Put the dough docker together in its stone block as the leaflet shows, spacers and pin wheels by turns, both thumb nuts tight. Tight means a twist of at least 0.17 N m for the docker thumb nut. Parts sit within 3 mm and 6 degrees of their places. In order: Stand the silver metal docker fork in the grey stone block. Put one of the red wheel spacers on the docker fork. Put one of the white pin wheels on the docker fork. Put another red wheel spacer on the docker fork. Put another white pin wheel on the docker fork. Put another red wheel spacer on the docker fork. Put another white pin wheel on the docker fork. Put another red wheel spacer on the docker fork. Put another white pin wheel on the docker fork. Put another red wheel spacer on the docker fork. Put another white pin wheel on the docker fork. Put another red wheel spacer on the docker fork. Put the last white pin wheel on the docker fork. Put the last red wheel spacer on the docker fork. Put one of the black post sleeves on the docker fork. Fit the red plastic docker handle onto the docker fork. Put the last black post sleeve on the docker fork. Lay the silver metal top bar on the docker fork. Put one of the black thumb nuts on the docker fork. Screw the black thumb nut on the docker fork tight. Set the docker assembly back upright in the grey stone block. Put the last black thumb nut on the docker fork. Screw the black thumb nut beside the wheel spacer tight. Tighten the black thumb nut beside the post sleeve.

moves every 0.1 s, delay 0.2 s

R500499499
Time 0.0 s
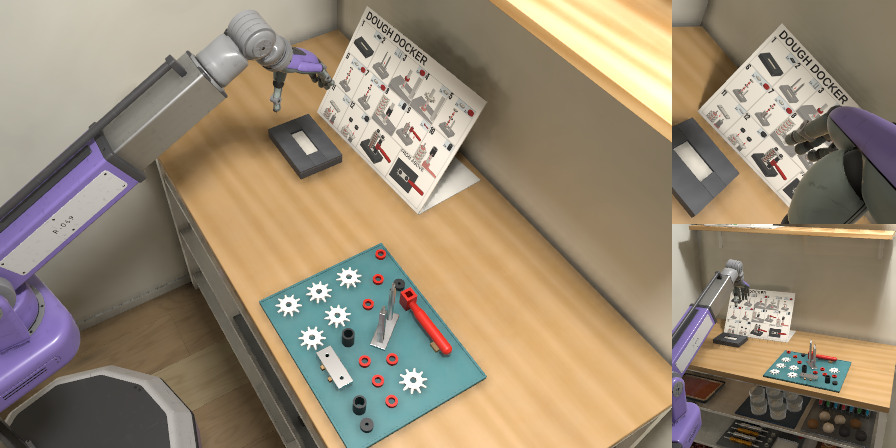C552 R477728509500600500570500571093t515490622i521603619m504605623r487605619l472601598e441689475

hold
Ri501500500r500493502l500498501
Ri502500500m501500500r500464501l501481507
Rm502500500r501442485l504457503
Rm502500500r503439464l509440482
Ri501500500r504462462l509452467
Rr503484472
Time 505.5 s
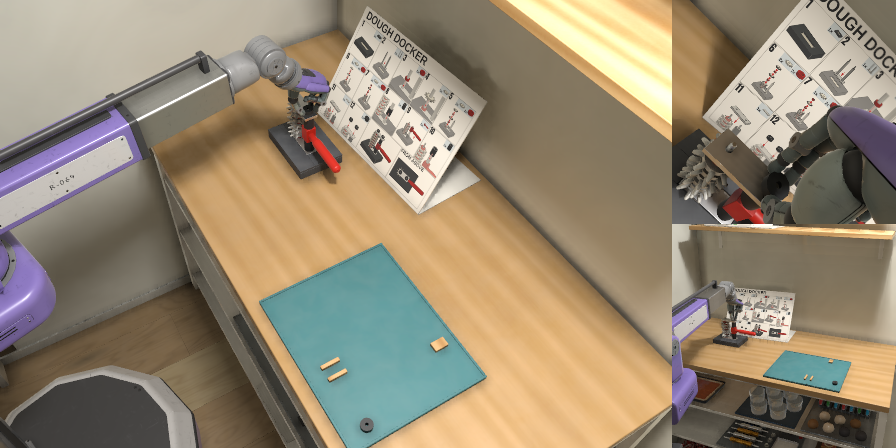C552 R480759532499600500583501556017t515530622i524563623m506562623r492528564l483531557e441709496

R500499499499541500500
R499499500499541500500
R499499500499541500500t506512496
R500499499499541499500
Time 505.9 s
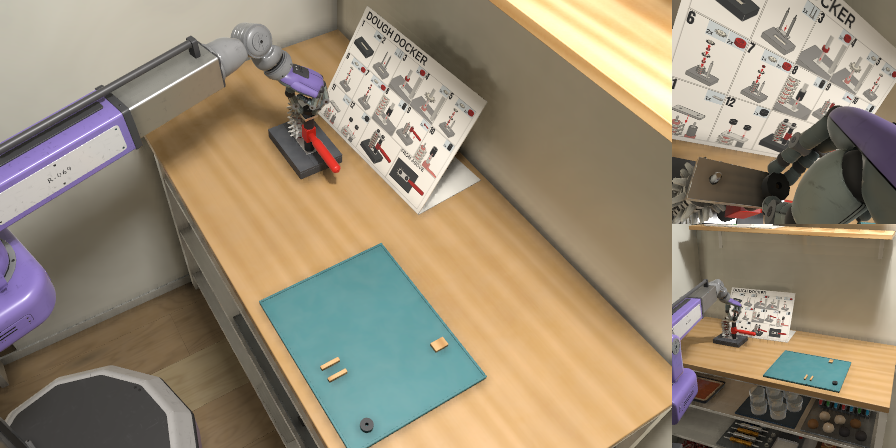C552 R481759532499600500600501503017t513530622i524562622m506563623r492528564l483531557e435709508

R500499499499541500500
R499499499499542500500t509512496m500492497
R499499500499541500500
R500499499499541500500
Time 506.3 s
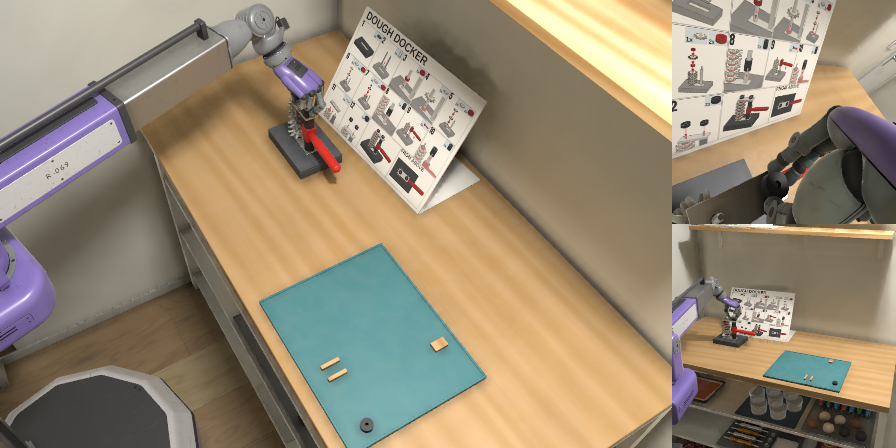C552 R481758532500600501586501449017t512531621i525563623m506562623r492528564l483531557e437709522

R500499499499541501500
R500499499500541501500
R500499499500533501500
R500499499499525501500i499499500m499489496
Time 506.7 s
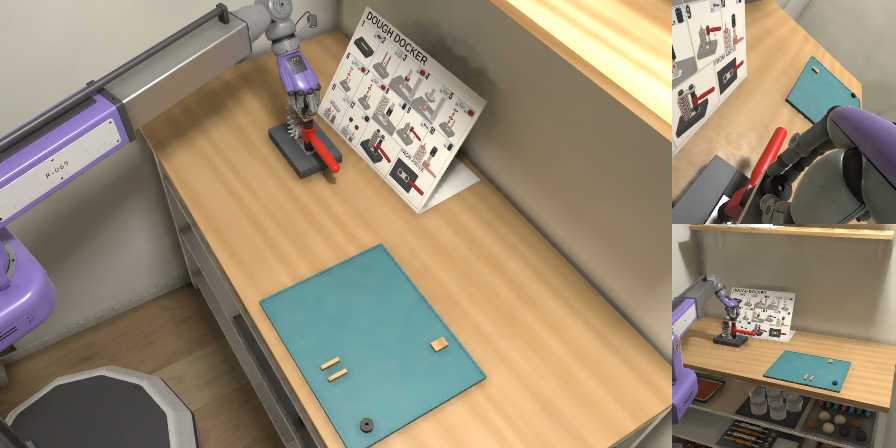C552 R480758532500600501545500411017t516531621i524560622m507565623r492528564l483531557e446709535

R499499499499514501500t501509497m499490496
Rt498507498m499489496
hold
Rt498505499i500498500
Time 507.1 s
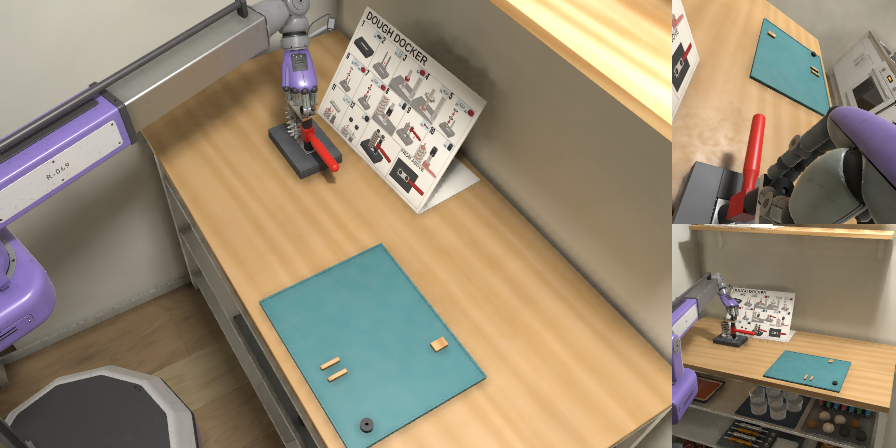C552 R480758532500600500517500401012t520534620i523558622m507564623r492528564l484531557e454709540

Rt498506498m499490496
Rt499503499i500499500m500495498r500500499
Rt500501500i500501500m500501500r500500499
Rt501500500i500502500r499500500
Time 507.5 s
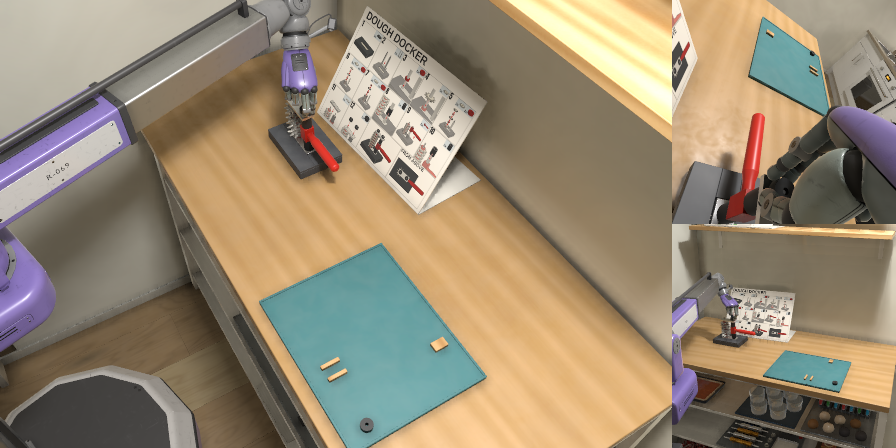C552 R480758532500600500517500401012t519534621i523557622m506564623r493528564l484531557e455709540

Rt500499500i500502500r499500500
Ri500502500m500500499r500500499
Rt500498500i500503500r500500499
Rt500495500i500508500m500504499r500500501l500500501
Rt498493501i500510500m500505500r500501506l499500505
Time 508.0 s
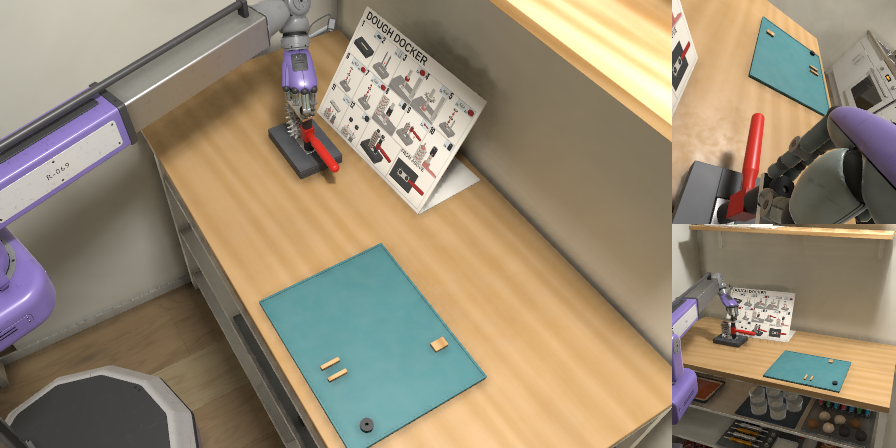C552 R480758532500600500517500401015t520533621i523560622m507567623r492528565l483531557e455709540

Rt496494501l500499507
Rt496495500m500502500r499501504l500501509
Rt497497500i500502501r499501504l500501504
Rm500499500l500501503
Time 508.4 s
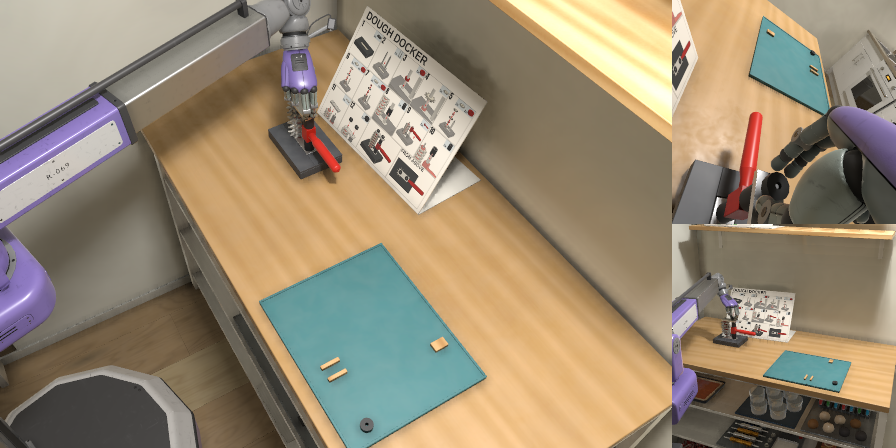C552 R480758532500600500517500401029t518527622i523569622m507572623r492529569l483530561e455709541

Rr500501503l500501502
Rr500501503l500501502
Rr500501503l500501502
Rr500501503l500501504
hold
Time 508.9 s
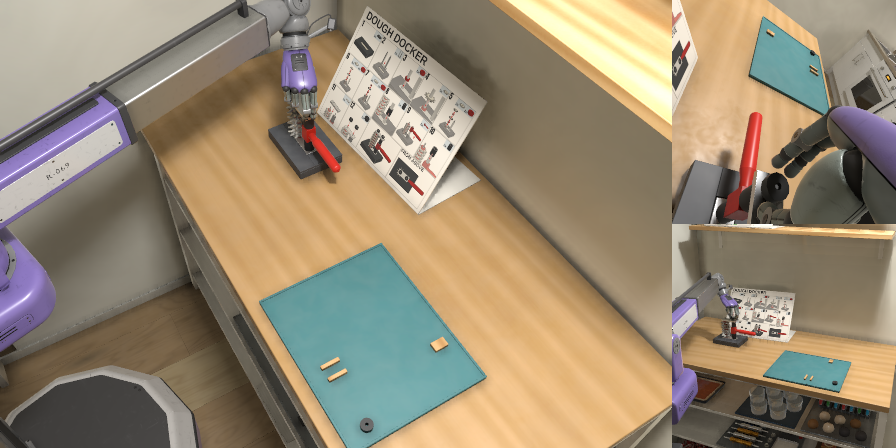C552 R480758532500600500517500401033t515524622i523571623m507571623r492531576l482532567e455709540

R500499499500499500500
R500499499500493500500
R500499499500484500500l500500501
R500499499501470500500
R500499499501459500500
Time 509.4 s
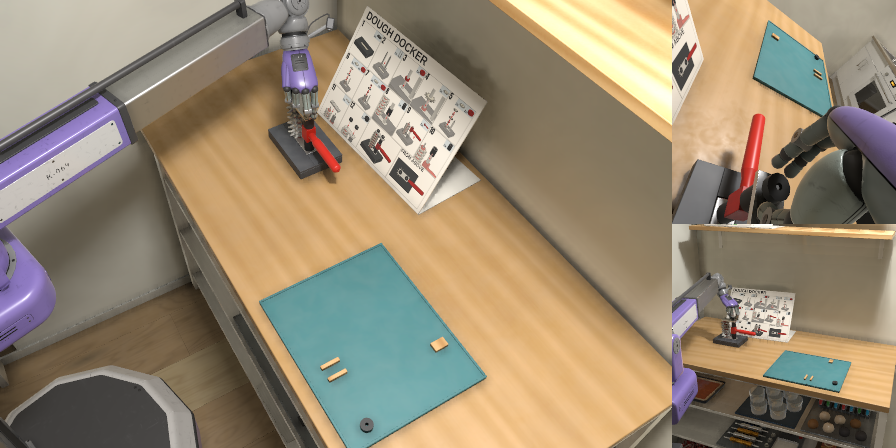C552 R481758532500600500523500403033t515524622i523571623m507571623r492532578l482532570e454709540

R499499499500452500500
R499499499500451499500
R499498498501450499500
R500498498501450499500
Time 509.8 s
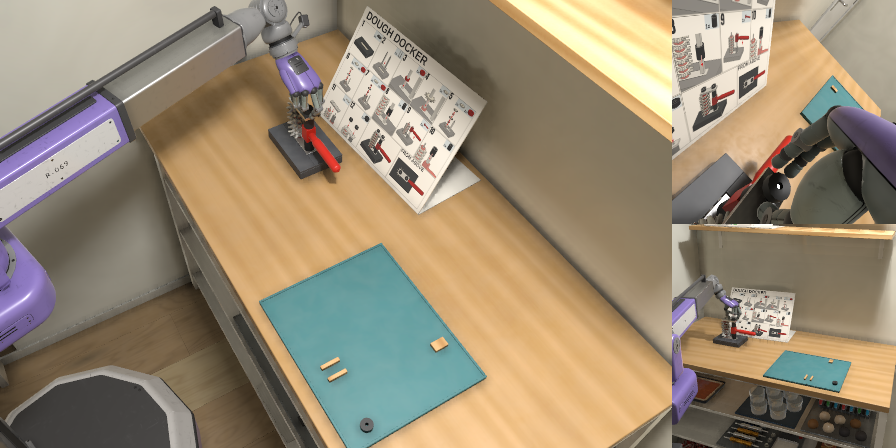C552 R481759532499600499572501431033t515524622i523571623m507571623r492532578l482532570e443709532

R500498498501450499500
R500499498501450500500
R500499498501451500500
R500498498501450500500
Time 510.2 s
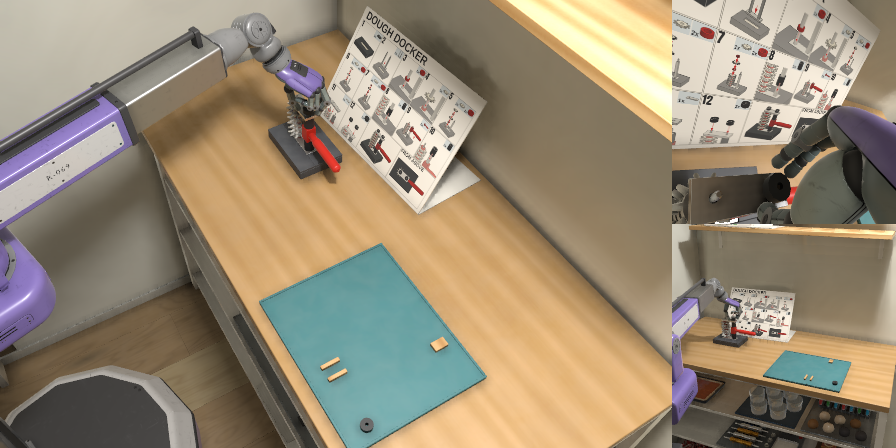C552 R481759532499600499600501494033t515524622i523571623m507571623r492532578l482532570e435709515

R499498498502450500500
R500498498502452500500
R500499498502460500500
R501499498502471500500
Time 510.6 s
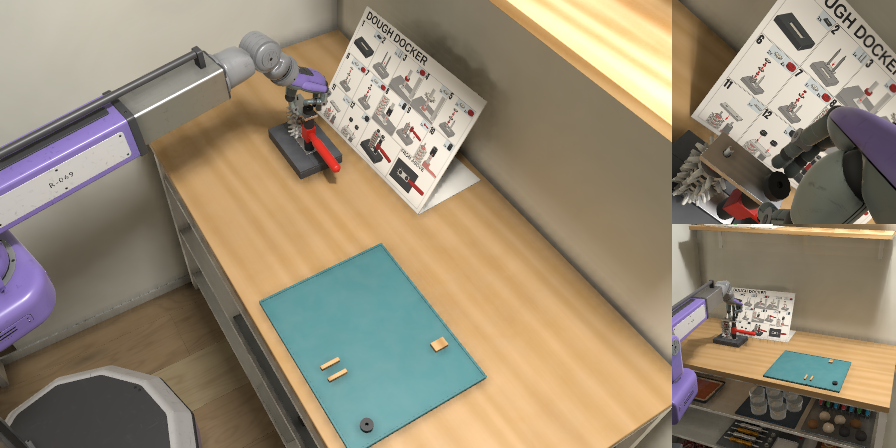C552 R480758532500600498581501559033t515524622i523571623m507571623r492532578l482532570e439709499

R500499499501484500500
R500499499501493501500
hold
hold
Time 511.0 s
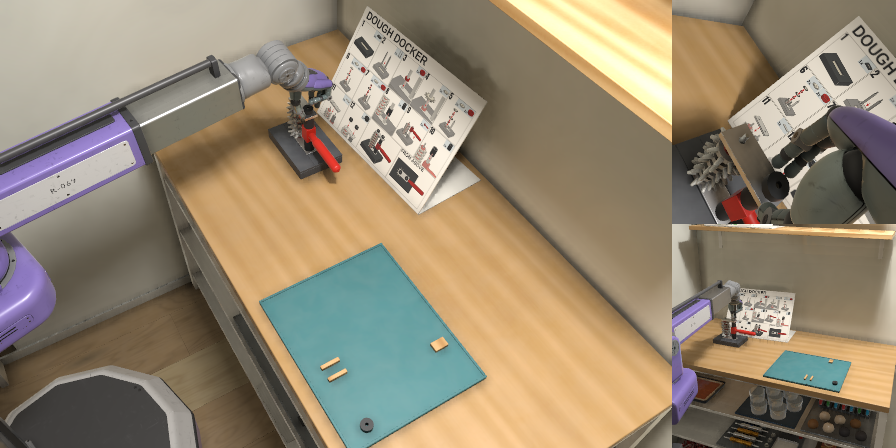C552 R480758532501600499555500583033t515524622i523571623m507571623r492532578l482532570e447709493

hold
Rt500503500i500494500m500496500
Rt500504500i500493500m500495500
Ri500492499m500495500
Rt499504500i500492499m500495500
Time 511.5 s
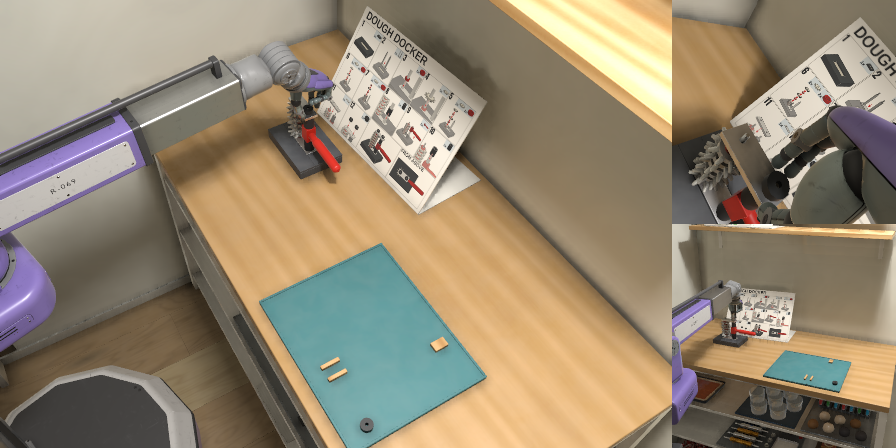C552 R480759532500600500555500584031t515524622i523570623m507570623r492532578l482532570e448709492

Ri500498500m500495500
Rt500499500m500495500
Ri500501500m500495500
Rt501507498i500495499m500497498r500500499
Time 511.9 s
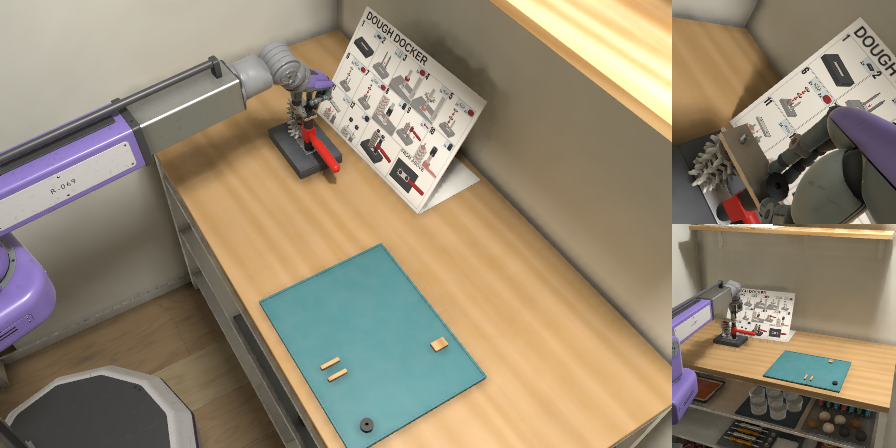C552 R480759532500600500555500584020t515528622i524563623m507564623r492532578l482532570e448709492

Rt502521493i499488497m499491495r500499496l501500497
Rt503531487i498483495m499486492l501499496
Rt502524491i498487496m499488495r500499496l502499496
Rr500499496l502499496
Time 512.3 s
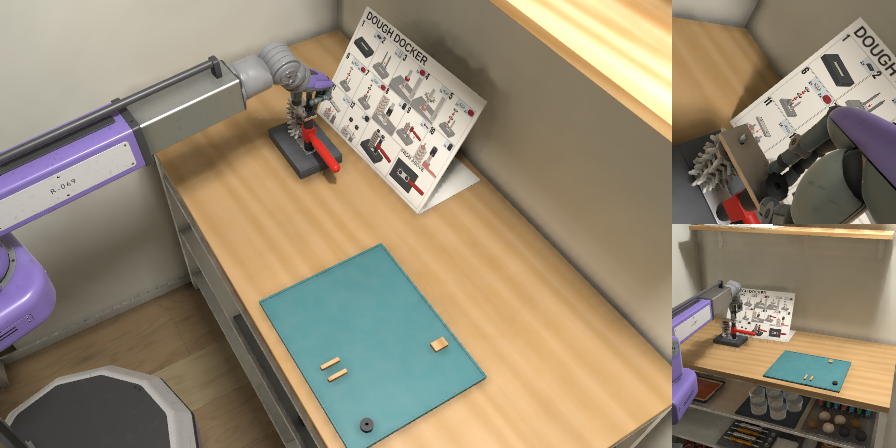C552 R480759532500600500555500584017t516529621i524562623m507561622r492532578l482532570e448709492

Rr500499496l501500496
Rm499489495r500499496l501499496
Rr500499496l501499496
R499499499500502500500r500499496l501500496
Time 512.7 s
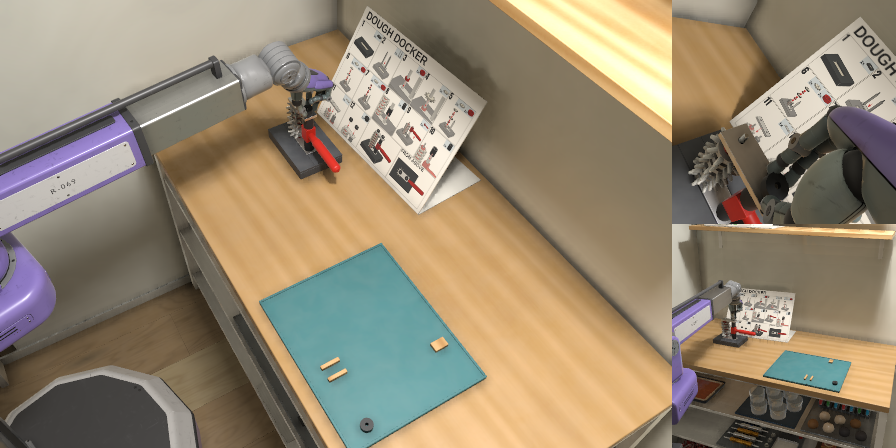C552 R480759532500600500555500584016t515530621i525561623m506560622r492530573l483531564e448710492

R499499499500508500500r500499496
R500500499500513499500t503523491r500499496
R500500499500512499500r500500496l500500498
R499500499500509500500
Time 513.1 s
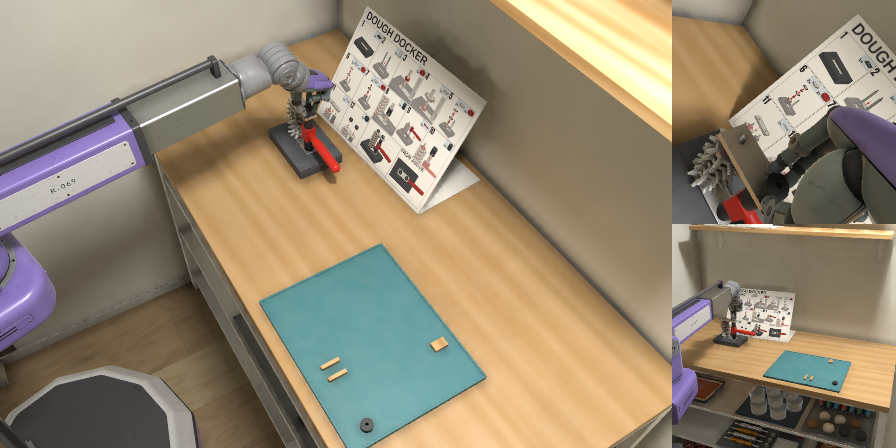C552 R480759532500600500558501581016t515530621i525561622m506560622r492529568l484531559e447710493

Rt506526489i496486496m500487494r500500497
Rt507529487i496484495m499485493r500500497
Rt508532484i496482494m499483492
hold
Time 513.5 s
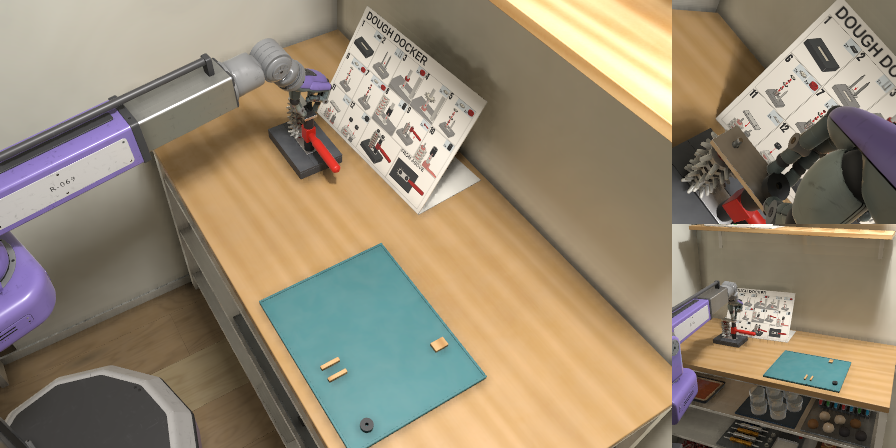C552 R480759532500600500568500573016t513530621i525561622m506561622r492529565l484531557e444710494

hold
Ri497481494
hold
hold
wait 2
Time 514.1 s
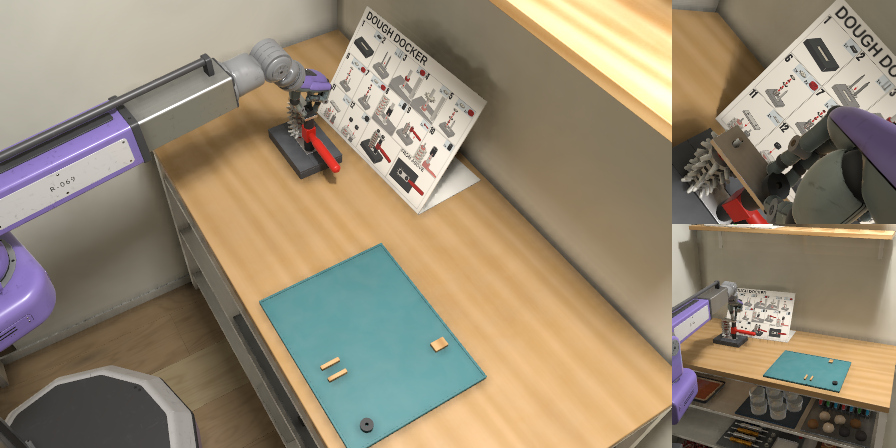C552 R480759532500600500568500573014t513531621i525560622m506561622r492529564l483531556e444710494

Rt509532484
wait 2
Rt509532484i495481493
hold
R499500500500503500500
R499500500500510500500
R500499500500515500500
R500499500500515500500
R499499500500511500500
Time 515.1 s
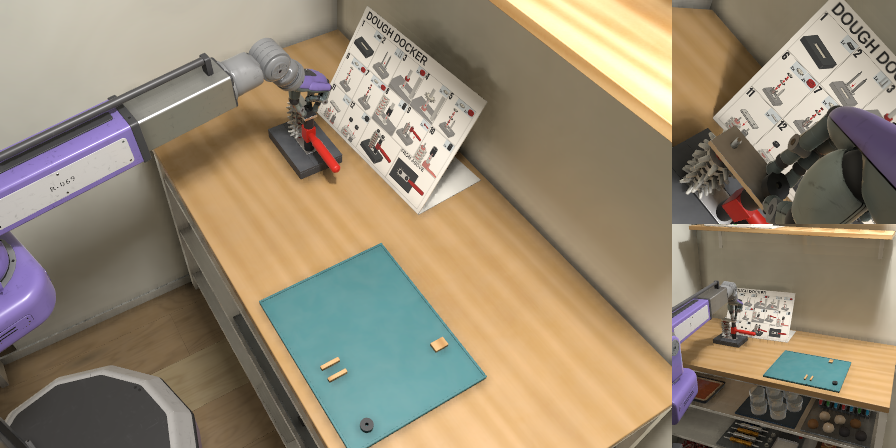C552 R480759532500600500572500569014t513531621i526561622m506560622r492529564l483531556e443710495

R499499499500506500500t513532484i494480493
hold
hold
Ri499479493m500485492
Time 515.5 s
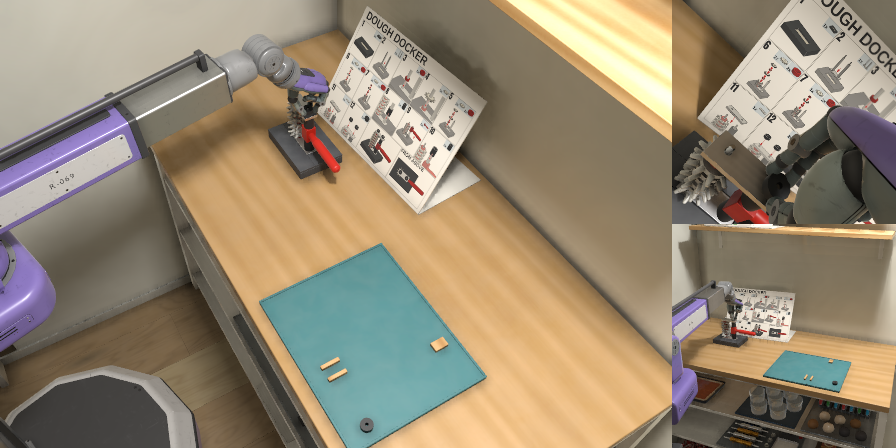C552 R480759532500600500582501557014t511531621i525561623m506561623r492529564l483531556e440710497

hold
hold
hold
hold
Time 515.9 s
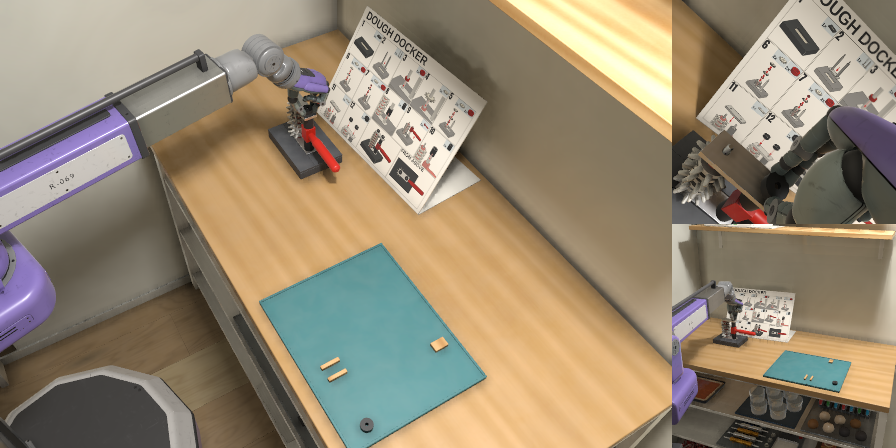C552 R481759532500600500582501557015t513530621i521562623m508560622r492529564l483531556e440710497

hold
Rt513533483m497486493
hold
hold
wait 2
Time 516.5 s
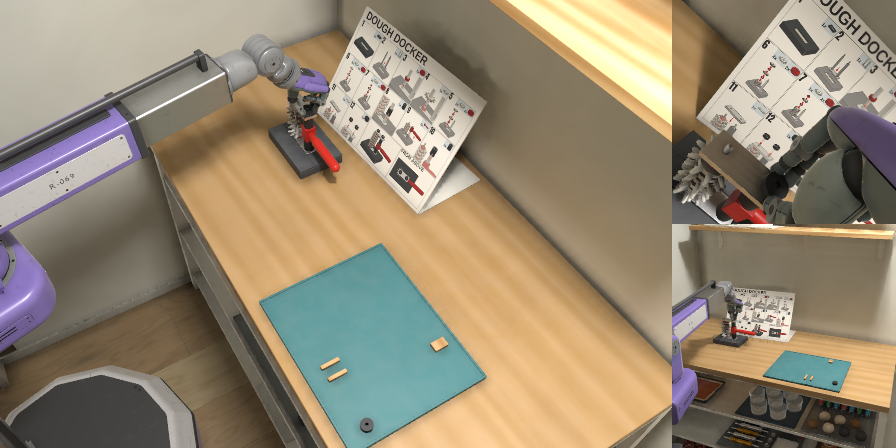C552 R481759532500600500582501557015t513531621i521562623m506559622r492529564l483531556e440710497

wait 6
R500500499500508499500
R500500498500515499500
R500500499500514500500
R500500499500510500500
Rm499488494
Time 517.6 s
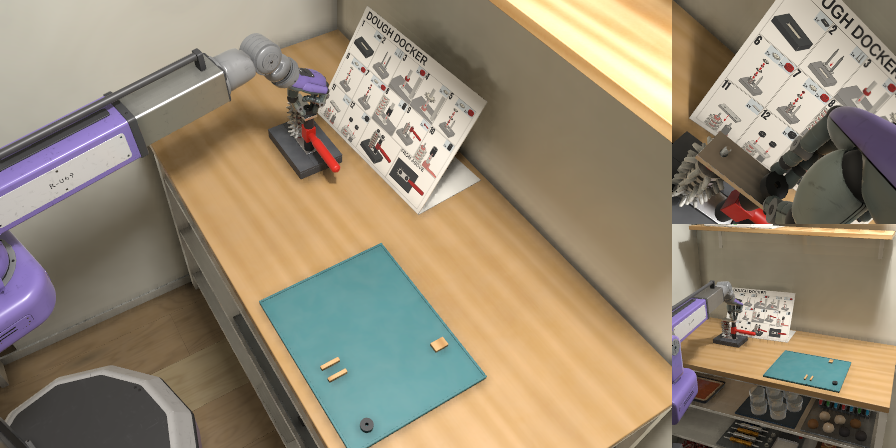C552 R481759532500600500587500550015t513531621i521562623m506559622r492529564l483531556e439710499

R499500499
hold
hold
hold
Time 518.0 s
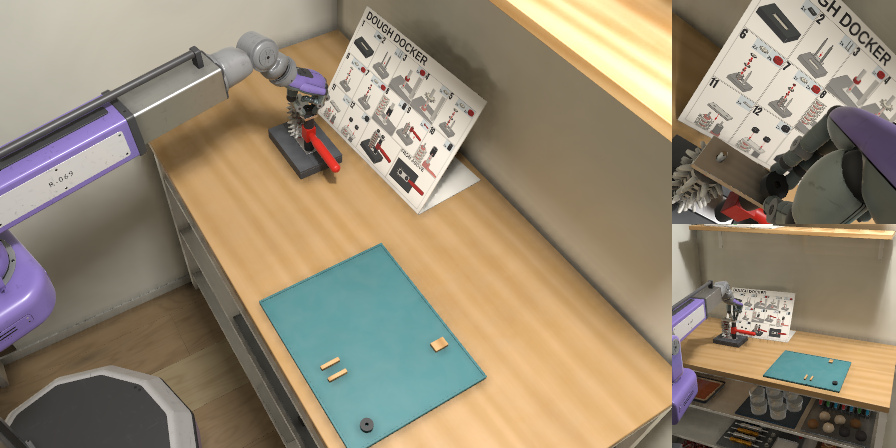C552 R481759532500600500591500542015t513531621i521563623m505559622r492529564l483531556e438710500

Rm501489496
hold
hold
hold
Rm499488494
hold
hold
hold
Rm501490495
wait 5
R500500499500508500500
R500500499500515500500
R500501500500519500500
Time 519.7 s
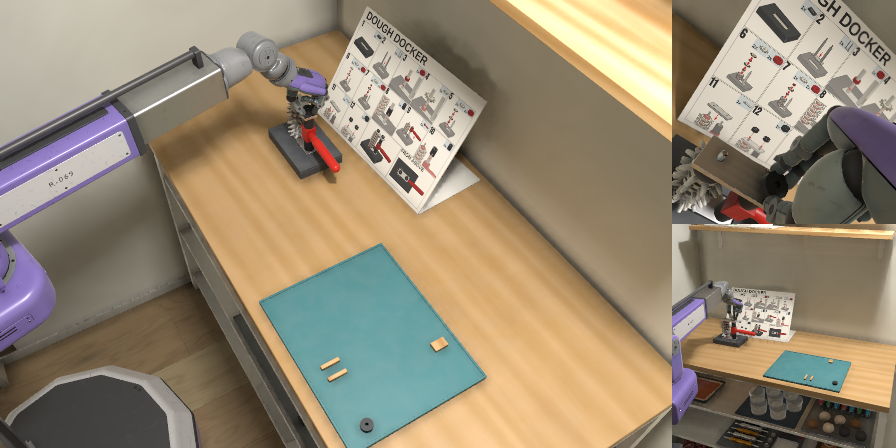C552 R481759532500600500591500542015t513531621i521563623m506559622r492529564l483531556e438710500

R500501500500517500500
R500500500500511500500
Ri499475491m500494497
Rm500497499
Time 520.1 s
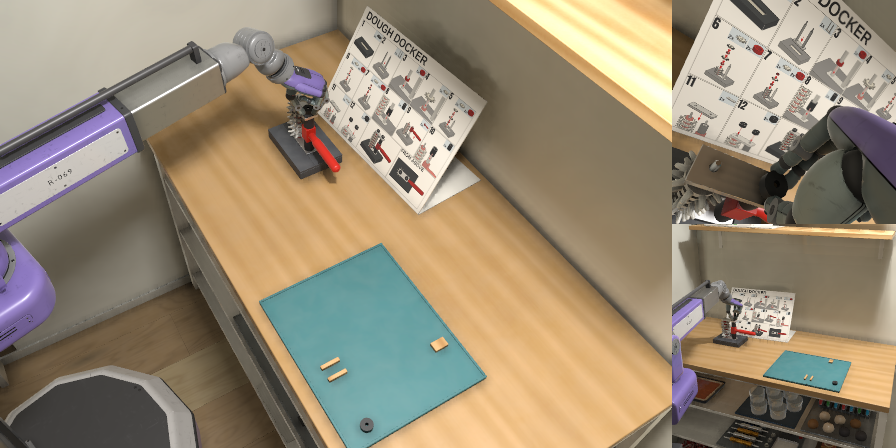C552 R481759532500600500597500523012t514533620i521564623m506556621r492529564l483531556e436710505

hold
Rt511528486i499473491
hold
hold
Rt502526487i501478493m499488494
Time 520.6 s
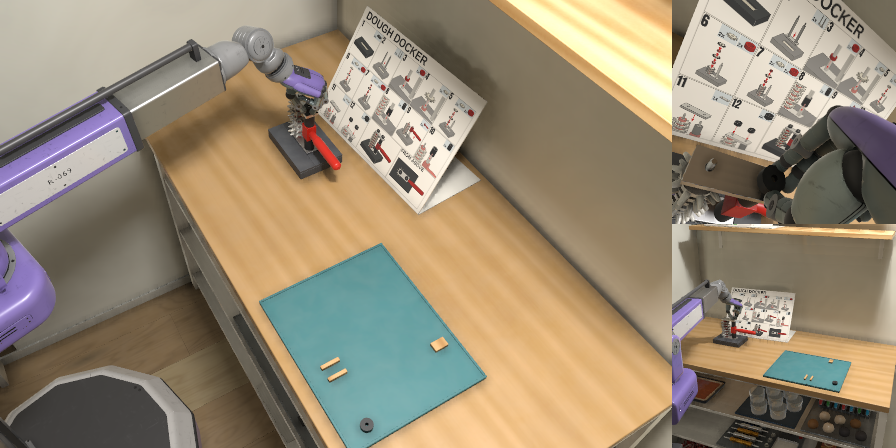C552 R481759532500600500598500519010t515534620i520565623m506554620r492529564l483531556e436710506

Rt496515493
hold
Rt489486508i504507502m502513507r499503515l499502514
Rt489490507i504504501m502512508
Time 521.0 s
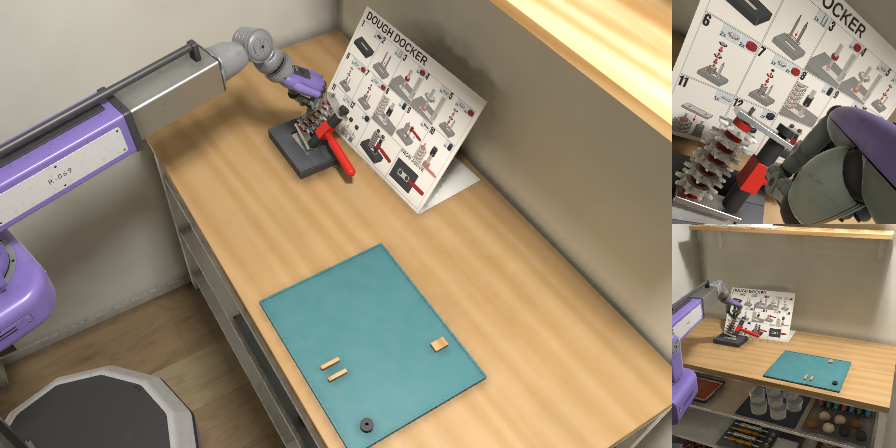C552 R481759532500600500598500519000t526551614i519552620m504544616r492529563l484530557e436710506

Rt489493507i504502501m502508507
Ri501498500m501500502
Rt499502501i500502501m500497501
Ri500499500m500498500
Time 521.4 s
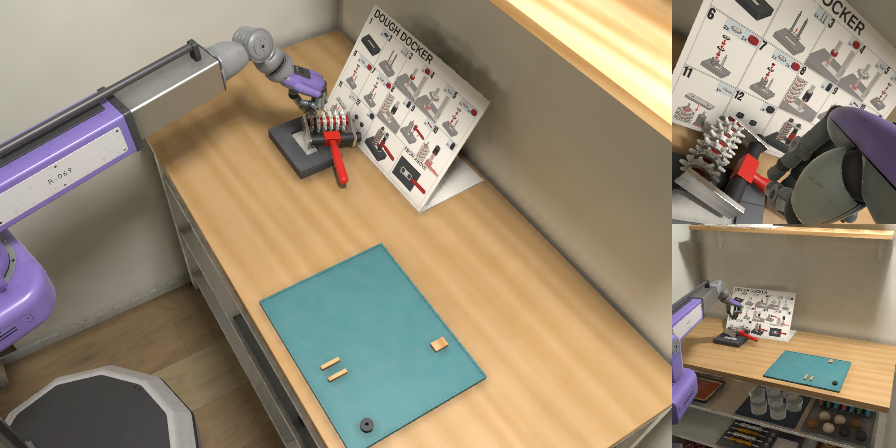C552 R481759532500600500598500519000t516542621i523556621m506554622r492531577l483532570e436710506

Ri500496499
Rt501513494i499494498m499493496r500499498l500500499
Rt503526486i497489496m499486492r500499496l501499497
Rt505534479i496485494m498482489r500499496l501499496
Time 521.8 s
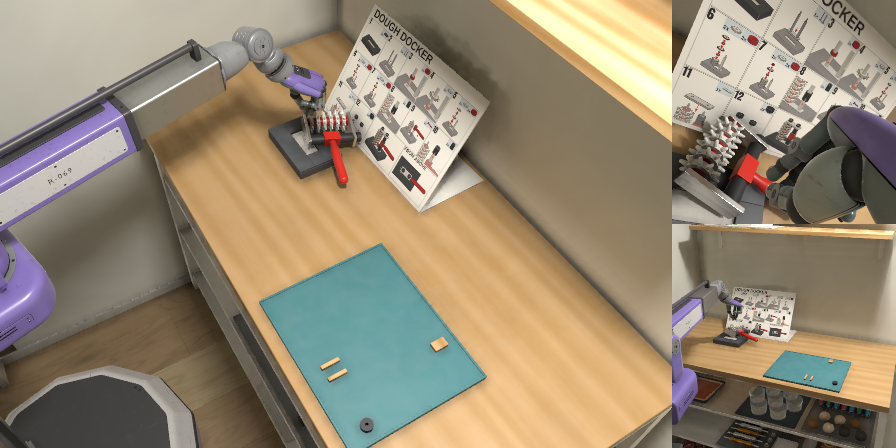C552 R481759532500600500598500519000t515543623i524555621m506552624r491532578l482532570e436710506

Rr500499496l501499496
Rt505529481r500499496l501499496
Rt503521488i497489496m499491495r500499496l501499496
Rt502516492i497492497m499494497r500499496l501499496
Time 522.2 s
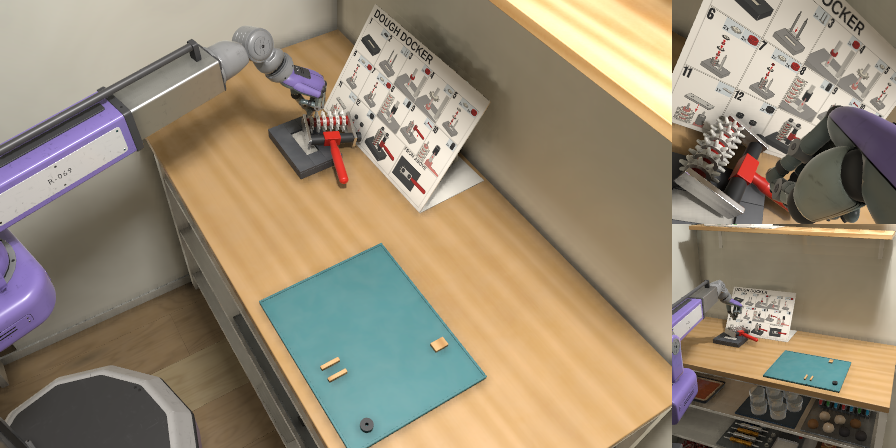C552 R481759532500600500598500519000t516549620i524553621m506548621r492530574l483531566e436710506

Rt501514493i497493497r500499496l500500498
Rt501515492i497492497r500500496
Rt504525485i497486495m500489493l500501499
Rt505529481i496483493m500486491r500500496l500501498
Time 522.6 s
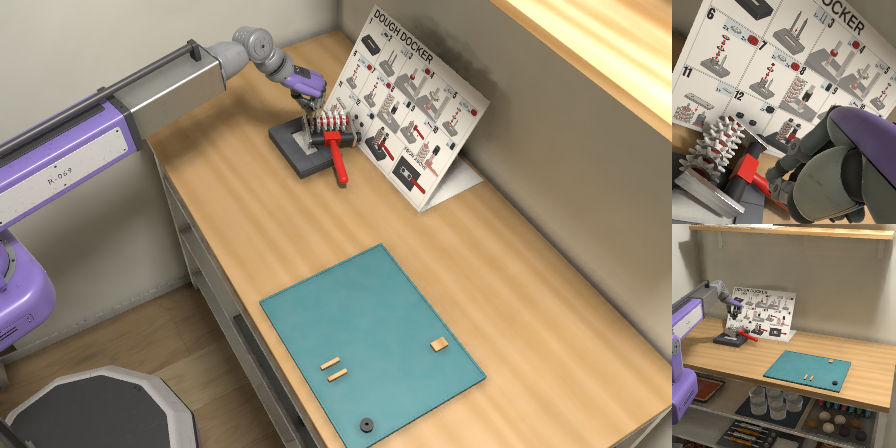C552 R481759532500600500598500519000t515548621i524553621m505548621r492529570l484530562e436710506

Rt503521488i496485494m500490494
Rt502515491i497498499m499490492r500500498
Rt499488503i497521504m499486482r500500502l501500502
Rt498463506i493543502m499487474r500500505l500500502
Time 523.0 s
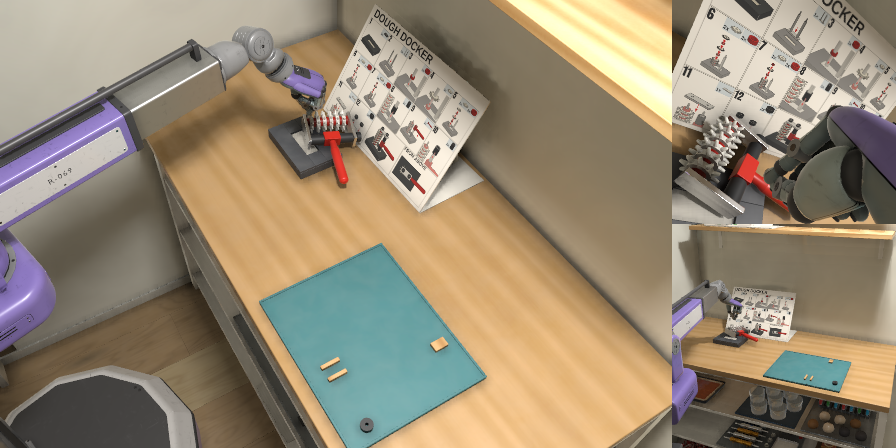C552 R481759532500600500598500519000t516549620i526551620m506547621r492529566l483531559e436710506

Rt496449503i491546497m500491472r500499507l500500505
Rt498457500m501499481r499502508l499501509
Rt500473497i495514496m501502494r499502507l499501509
Rt502486497i498505498m501502497r500501503l499500503
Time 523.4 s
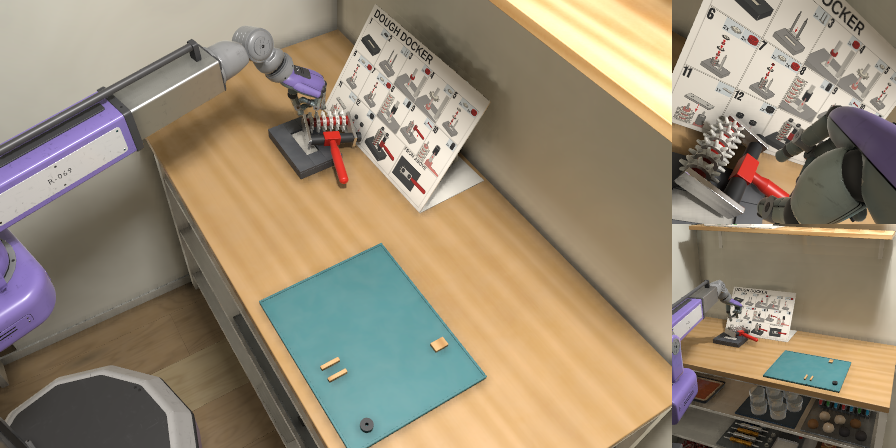C552 R481759532500600500598500519028t515519626i520589623m505534596r492529571l483531561e436710506

Rm501501498r500501502l500501502
R500500499500498499500t500497499l500501502
R503500500500493498500m500500499
R505501501500488497500
